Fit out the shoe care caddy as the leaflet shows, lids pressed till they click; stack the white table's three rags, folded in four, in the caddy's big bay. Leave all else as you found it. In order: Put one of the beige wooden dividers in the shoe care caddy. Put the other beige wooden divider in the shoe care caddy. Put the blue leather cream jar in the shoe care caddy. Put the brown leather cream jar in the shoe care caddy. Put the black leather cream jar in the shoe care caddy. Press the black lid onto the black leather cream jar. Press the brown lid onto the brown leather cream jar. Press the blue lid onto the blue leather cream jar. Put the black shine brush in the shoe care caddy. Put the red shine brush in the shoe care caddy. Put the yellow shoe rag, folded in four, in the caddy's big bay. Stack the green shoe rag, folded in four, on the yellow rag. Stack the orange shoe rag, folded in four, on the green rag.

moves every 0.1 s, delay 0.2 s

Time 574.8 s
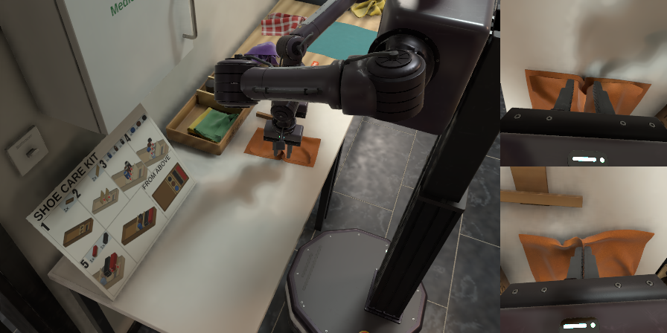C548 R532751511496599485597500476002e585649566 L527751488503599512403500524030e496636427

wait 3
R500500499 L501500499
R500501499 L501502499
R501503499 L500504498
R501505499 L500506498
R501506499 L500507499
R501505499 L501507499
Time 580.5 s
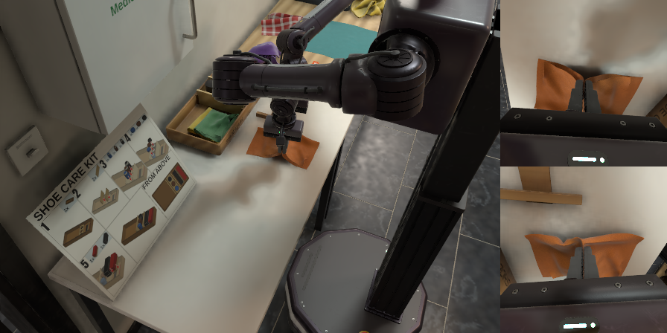C548 R532746511496599485597500476002e585647567 L526746488503599512403500524003e496634427

hold
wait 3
L500499499
R501498499 L500497499
R501493499 L500494499500500501500
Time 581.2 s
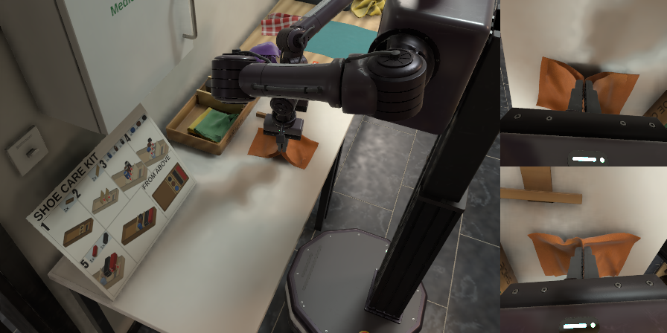C548 R532745511496599485597500476002e586647567 L526745488503599512403500524003e495633427

R500489499 L500490499
R500486499501501501500 L500487499501501501500
R501483499e499491504 L500485498
R501482498500500501500 L499485498500501501500
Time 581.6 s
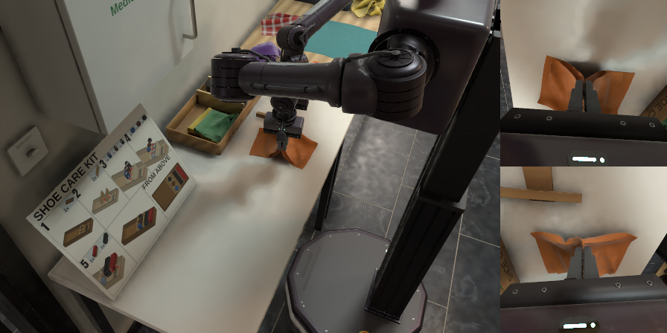C548 R532742511496599485597500476002e586646568 L526743488502599512403499524003e495631426

R500483499500500501500 L500485499
R500483499501501501500 L500484499500500501500e499489501
R500483499 L499484499501500502500e499487501
R499483499500501502500 L497484500501501503500e499490500
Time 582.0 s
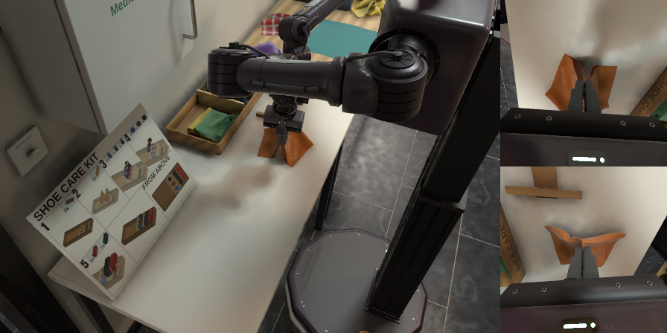C548 R532735511494599485597502475002e587642569 L526736488501599512403498525003e494628425

R498483500500501503500 L496485500500502503500e499491500
R496484501500502504500 L495485501500502503500e500489502
R494484501500502504500 L493485502501502504500
R494485501500502505500 L492484502501502505500
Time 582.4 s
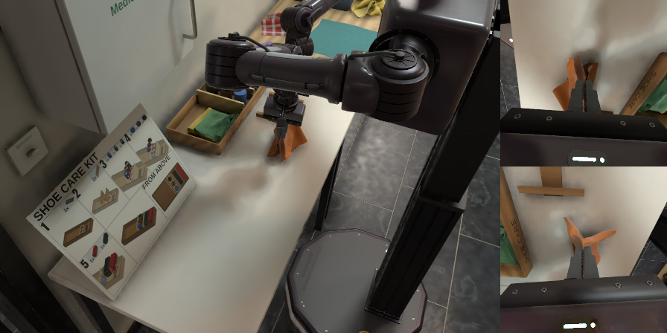C548 R531728512491599486596505473002e588639571 L525729488498599513404494526003e493622425

R494485501500502505500 L492484501501502505500
R493486501500502505500 L492487501500502505500
R492488501500502505500 L491489502500502505500
R492490502501501506500 L491490503501502505500
